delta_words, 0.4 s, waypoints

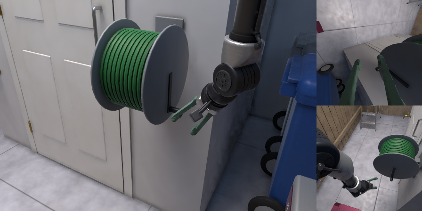R 90 407 643, -31 79 53, -82 -50 27, 53. Camera 1253, 1 47 88, 100 -2 0

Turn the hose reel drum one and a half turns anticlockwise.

R right 22 down 23 away 60 tipnear 6 cw 17 tipleft 35
